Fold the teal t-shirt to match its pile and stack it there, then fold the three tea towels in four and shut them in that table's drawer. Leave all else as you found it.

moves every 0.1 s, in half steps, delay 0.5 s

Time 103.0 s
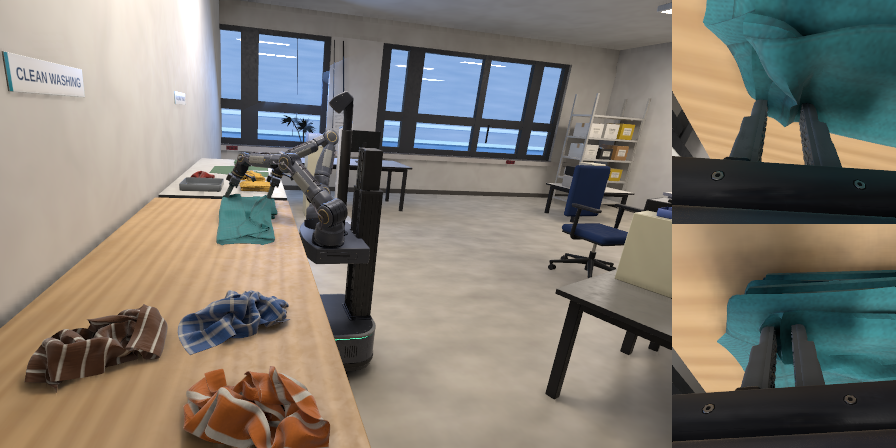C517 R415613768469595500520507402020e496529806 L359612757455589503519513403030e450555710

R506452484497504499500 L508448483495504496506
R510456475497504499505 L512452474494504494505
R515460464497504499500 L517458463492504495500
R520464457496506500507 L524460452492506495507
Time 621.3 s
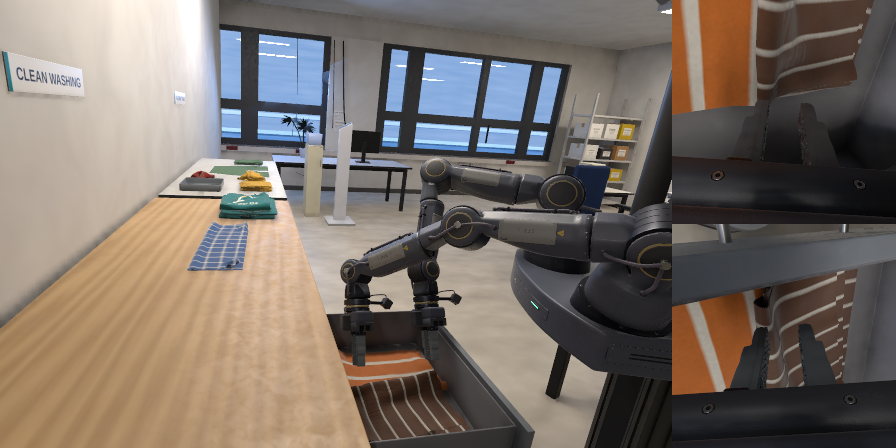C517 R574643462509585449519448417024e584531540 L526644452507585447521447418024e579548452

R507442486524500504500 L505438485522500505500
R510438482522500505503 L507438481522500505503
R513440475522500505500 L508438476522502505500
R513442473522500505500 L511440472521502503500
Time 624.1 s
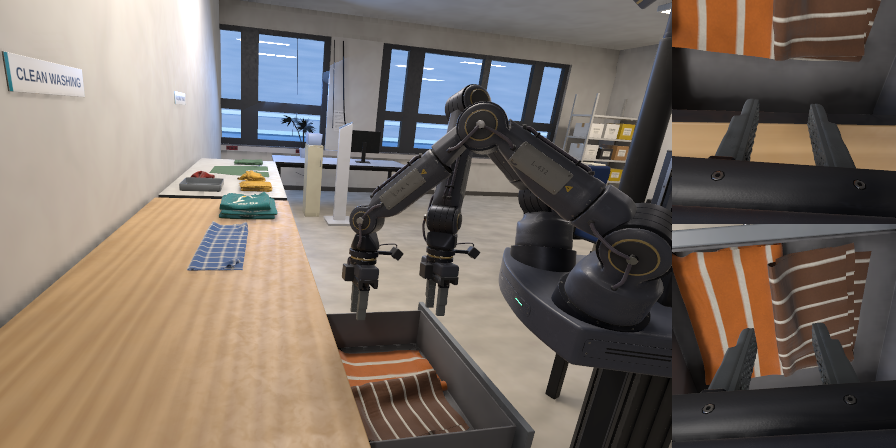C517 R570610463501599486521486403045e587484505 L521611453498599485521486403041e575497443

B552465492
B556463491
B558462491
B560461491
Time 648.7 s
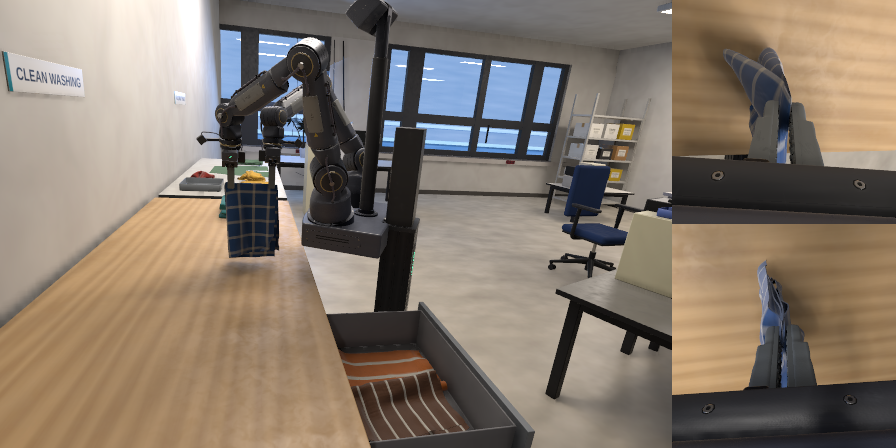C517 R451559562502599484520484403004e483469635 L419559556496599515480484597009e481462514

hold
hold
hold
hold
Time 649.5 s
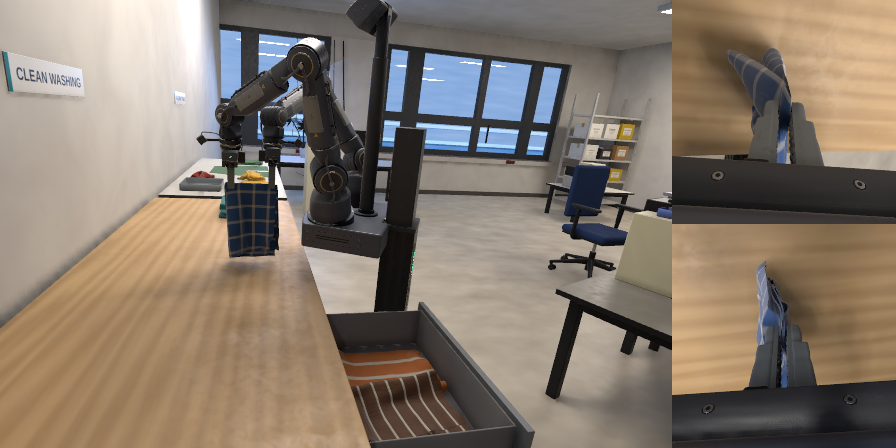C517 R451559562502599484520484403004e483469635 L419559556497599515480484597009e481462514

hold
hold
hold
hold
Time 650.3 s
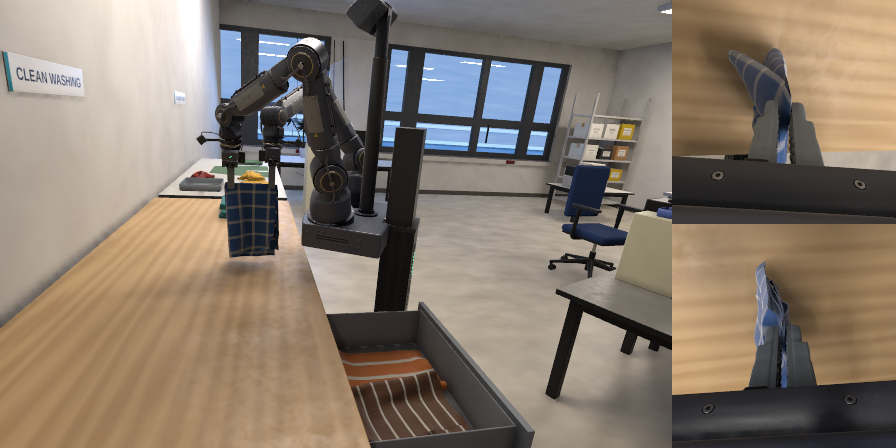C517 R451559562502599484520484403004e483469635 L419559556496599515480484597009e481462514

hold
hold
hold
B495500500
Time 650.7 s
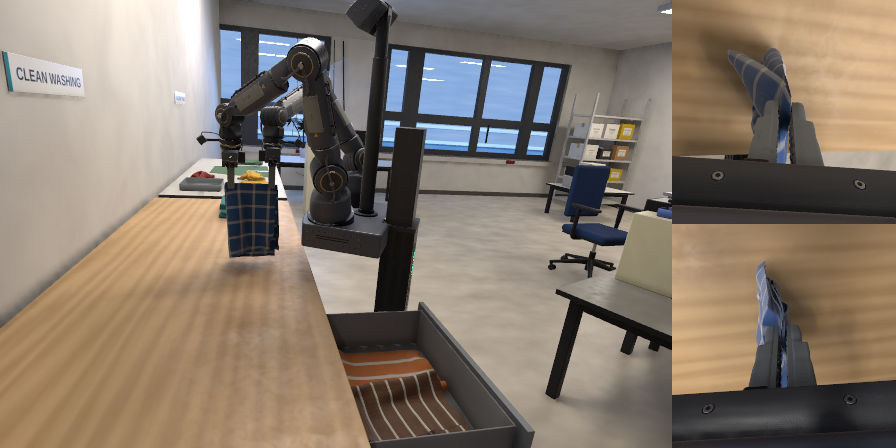C517 R451559562502599484520484403004e483469635 L419559556497599515480484597009e481462514

B483502500
L504498500500500500500 B469503500
R511496498501500502500 B457505500
B446506500
B440506500
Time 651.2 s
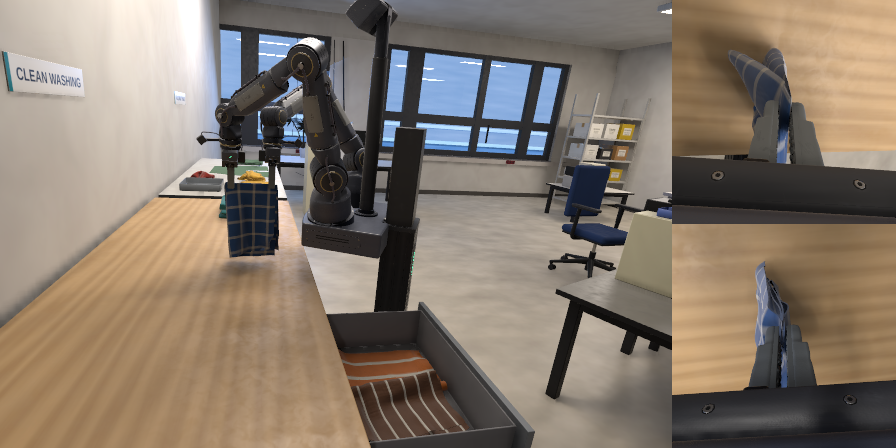C517 R451559562502599484520484403004e483469635 L419559556497599515480484597009e481462514

L501498502 B436506500
B435507500
B439507500
B448506500
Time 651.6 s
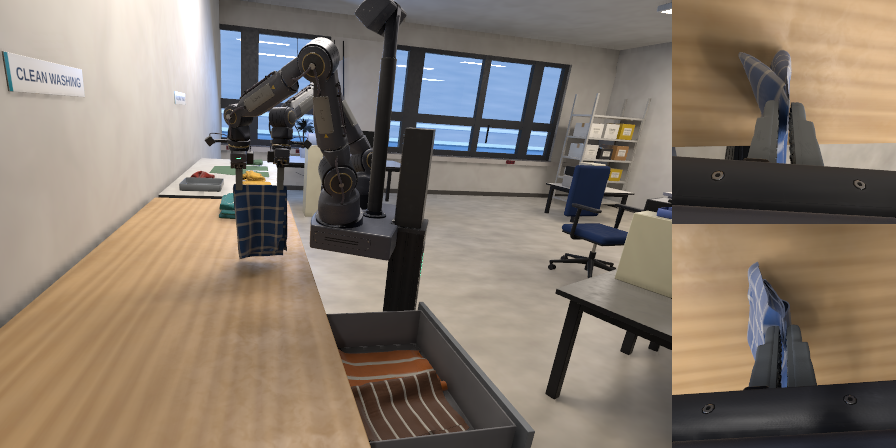C517 R464558556501599484520484403004e499469628 L432559550497599515480484597009e497462507

B457504500
B471503500
B484501500
B494502500
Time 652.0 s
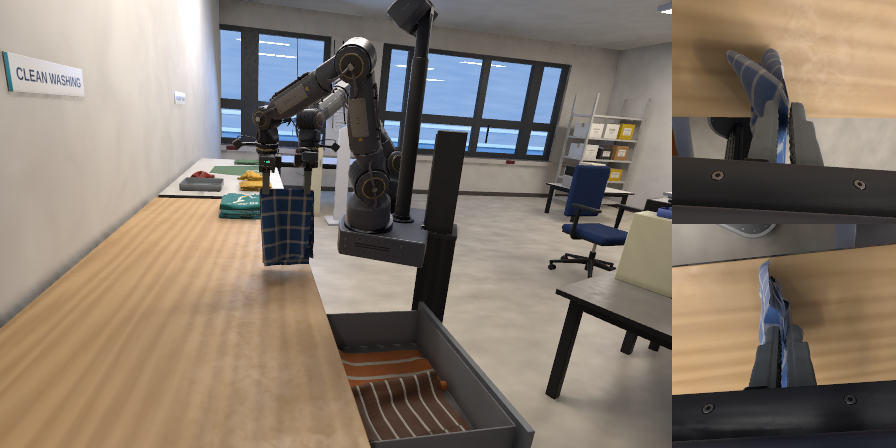C517 R485559547501599484520484403004e517469620 L453559541497599515480484597009e515462500

B494505500
B489511500
B482516500
B476521500
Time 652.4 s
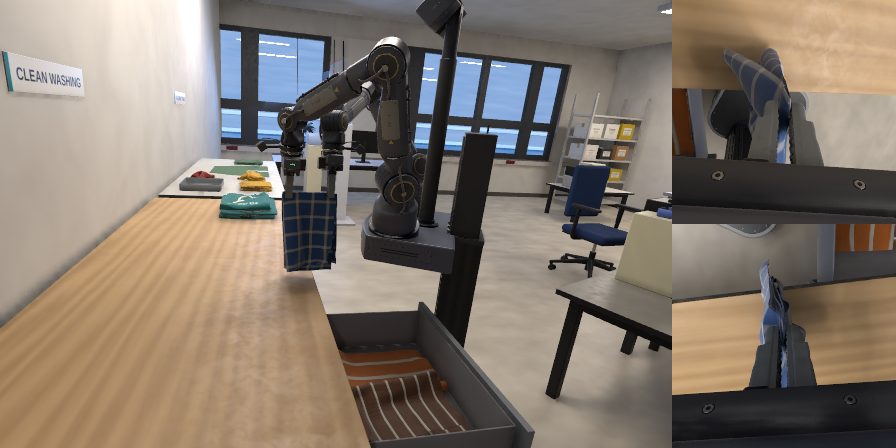C517 R502558540501599485520485403004e533469613 L470559534497599515480484597009e531462492

B470526500
B467530500
B462534500
B458538500
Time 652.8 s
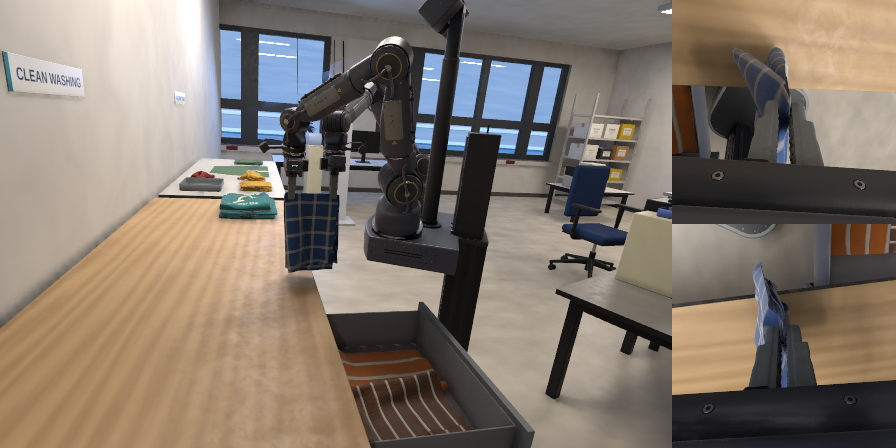C517 R505559536502599484520484403004e537469608 L472559530497599515480485597009e536462487

B454540500
B451543499
B448545499
B446548500
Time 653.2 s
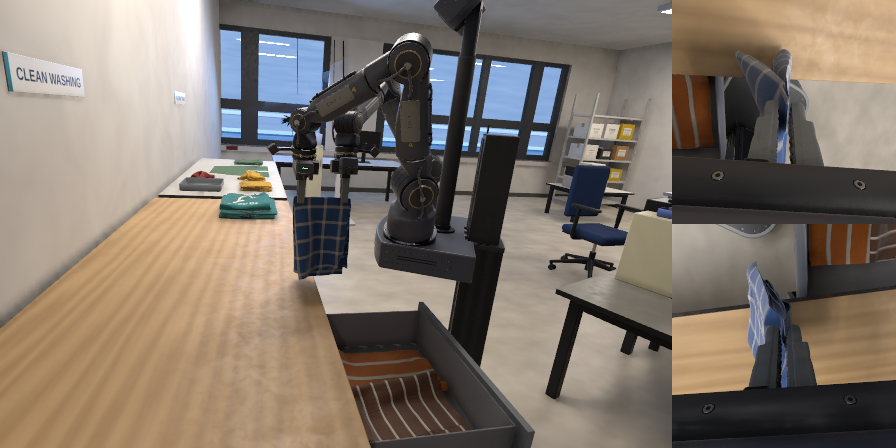C517 R513558524501599484520484403004e544469597 L480559518497599515480484597009e542462476

B444549500
B444550500
B443551500
B444549500
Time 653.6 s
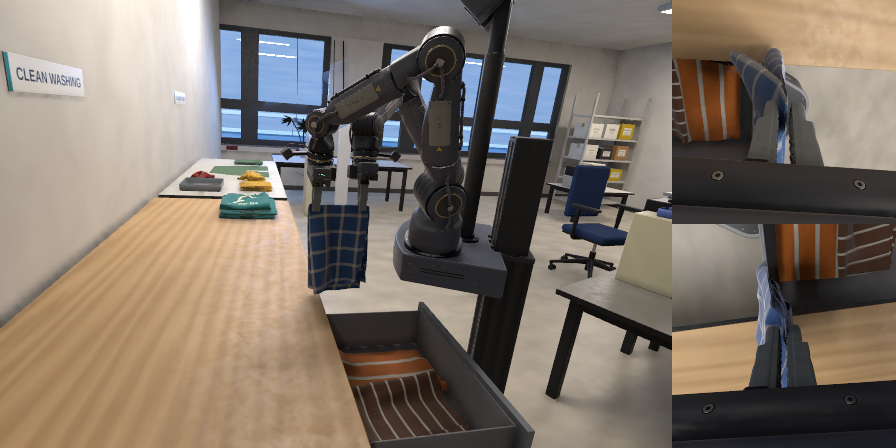C517 R527558499501599484520485403004e561469569 L495559493497599515480484597009e559462448

B444549500
B447547500
B450545500
B453542499
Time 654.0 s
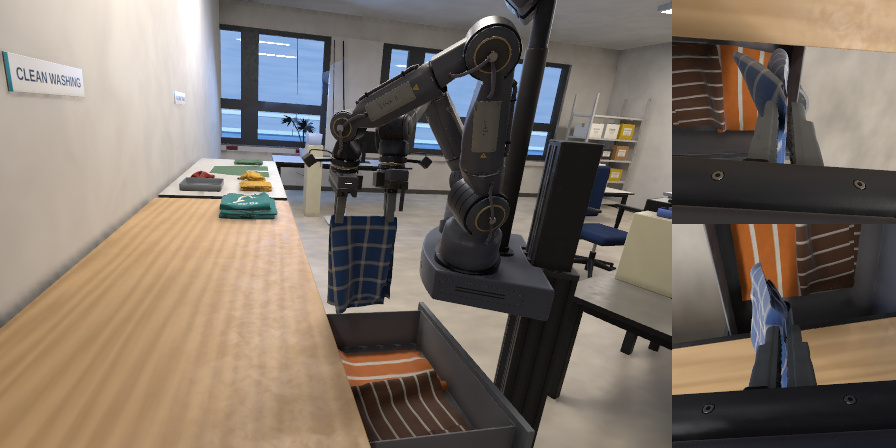C517 R541559476501599484520484403004e573469549 L509559470497599515480484597009e571462428

B455539499
B459535500
B464532500
B470527500
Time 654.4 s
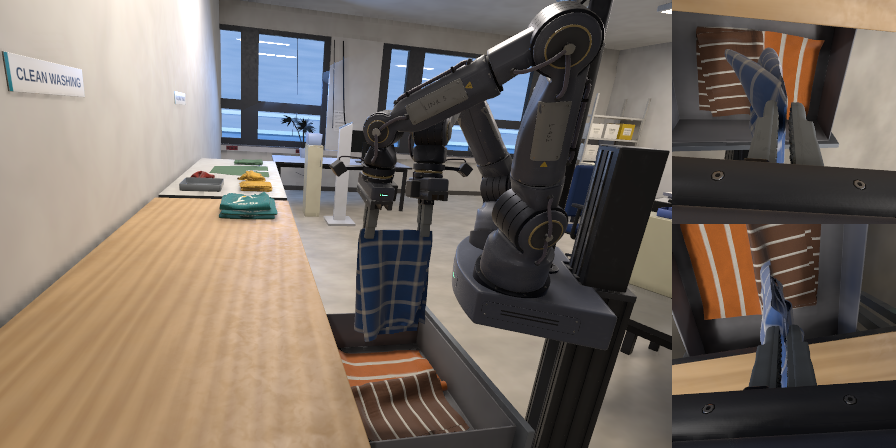C517 R557558450501599485520485403004e589469523 L524559444497599515480484597009e586462402

B475522500
B480518500
B486512500
B492507500
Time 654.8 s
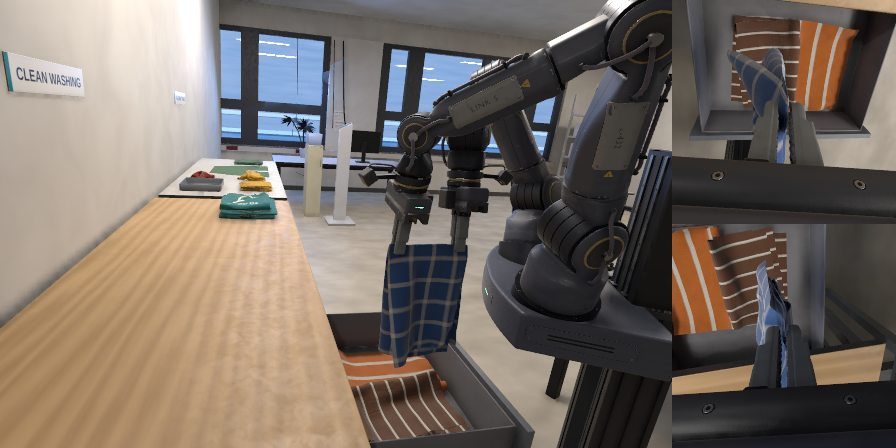C517 R570559428501599484520485403004e602469502 L537559422497599515480484597009e599462381

hold
hold
hold
hold
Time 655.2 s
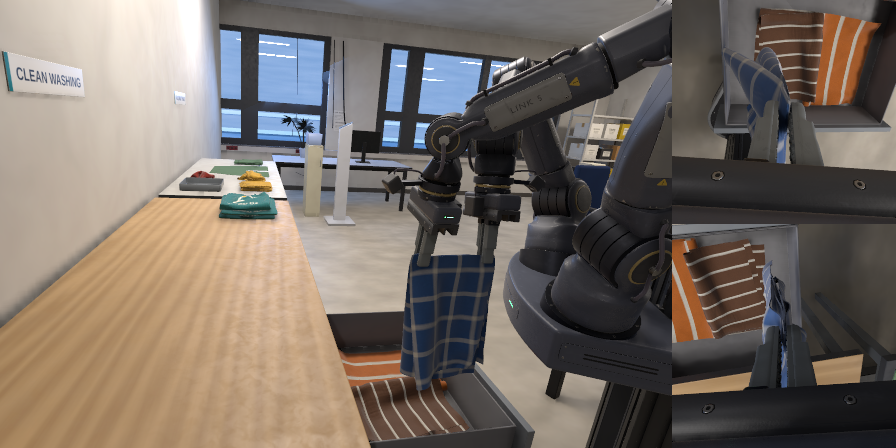C517 R578558415501599485520485403004e610469488 L545559409497599515480484597009e607462367

hold
hold
hold
hold
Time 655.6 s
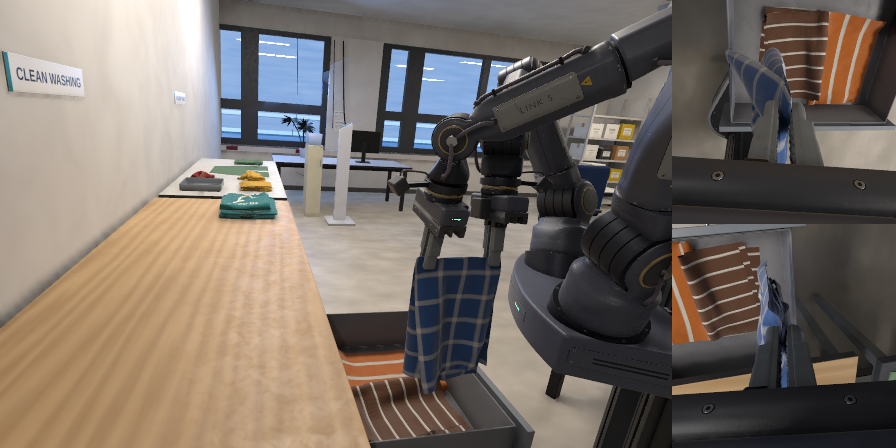C517 R578559414501599484520484403004e610469487 L546559408497599515480484597009e608462366

hold
hold
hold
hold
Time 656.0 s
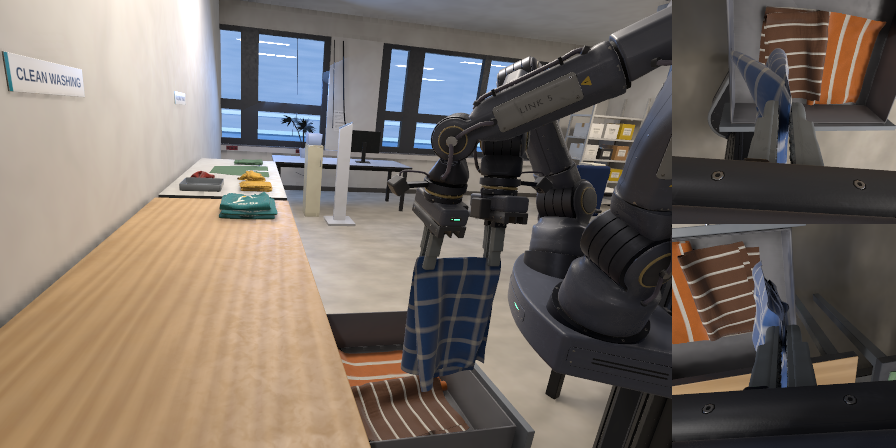C517 R578559413501599485520485403004e610469487 L546559408497599515480484597009e608462366

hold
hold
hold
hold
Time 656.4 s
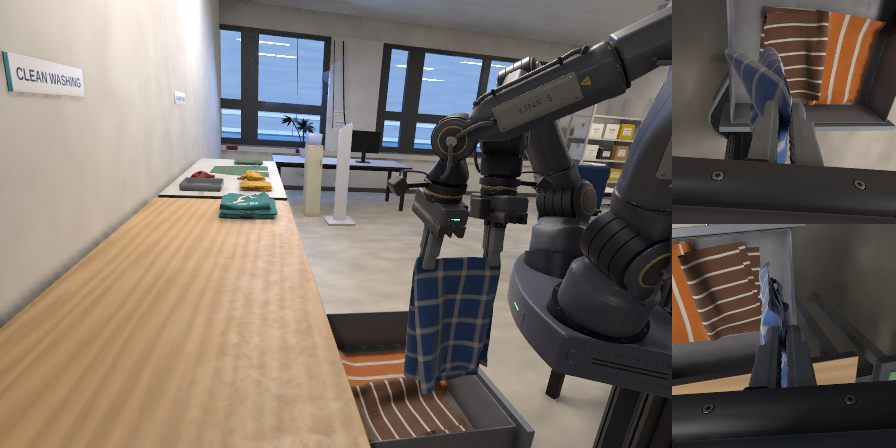C517 R578559414501599484520485403004e610469487 L546559408497599515480484597009e608462366

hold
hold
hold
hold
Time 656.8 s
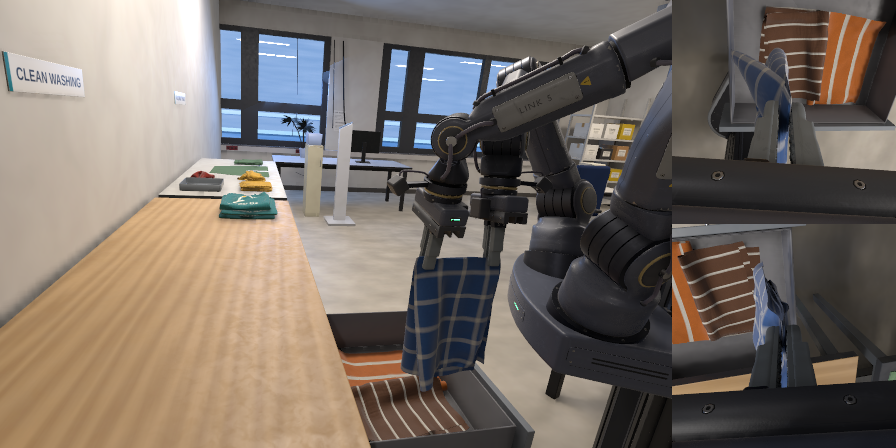C517 R578559414501599484520485403004e610469487 L546559408497599515480484597009e608462366

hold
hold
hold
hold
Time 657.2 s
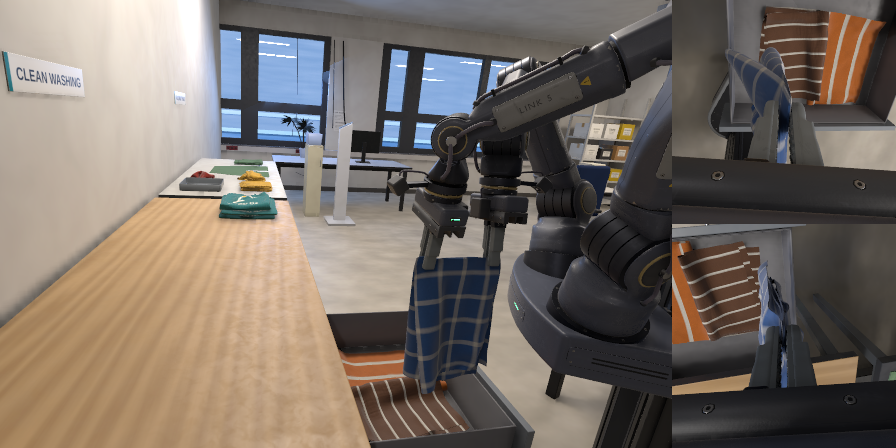C517 R578559414501599484520485403004e610469487 L546559408497599515480484597009e608462366

R503512505 L505512504
R505526508 L507526507
R508544512503500501500 L508542512
R510554512 L509552513498500501500
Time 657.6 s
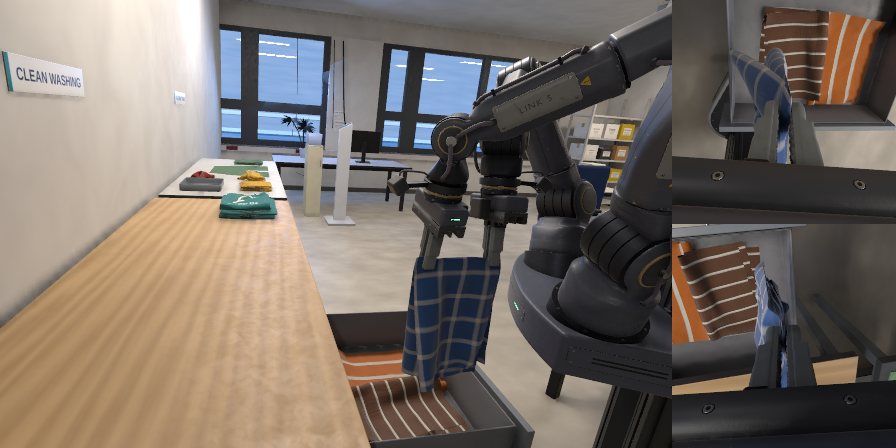C517 R578559414501599484520485403004e610469487 L546559408497599515480484597009e608462366

R510558512 L511558514
R508558512501500502500 L509558513497500499500
R508556509 L508558509
R508560505503500501500 L509560506
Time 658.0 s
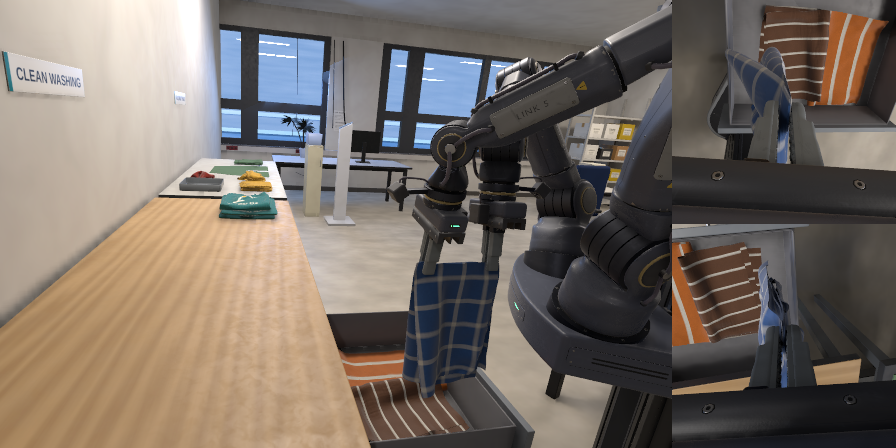C517 R579562415501599485520485403004e610470487 L546563408497599515481484597009e606463366

R508560505506500501500 L509558504496500500500
R507558503508500502500 L508558502492500498500
R508558502509500504500 L508558502489500498500
R507558503509500504500 L508556502487500499500
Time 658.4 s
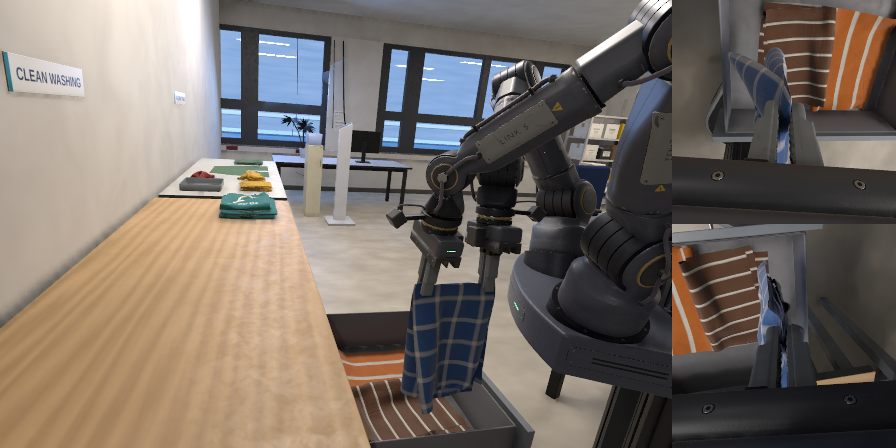C517 R580575417501599486520487403004e607472484 L548575411497599514481486597009e598465366

R506558501508500502500 L507556500488500500500
R506558501510500501500 L504558500488500500500
R503544501508500502500 L502546499492500498500
R504530502 L502532499494500499500
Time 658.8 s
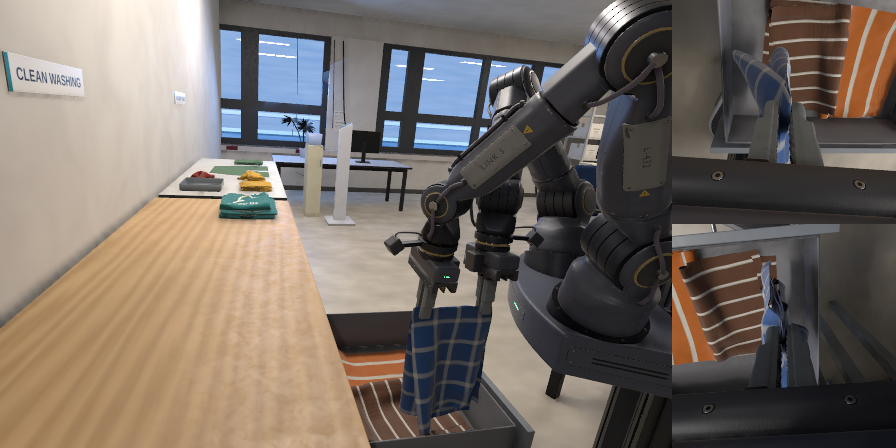C517 R581587417500600491519491402004e603476477 L549588411499599510480490598009e587470367

R503520508 L503522505496500500500
R501520513 L502520515496500500500
R496520524497500499500 L497520525496498500500
R494520532493500500500e481510529 L494522532493500500500
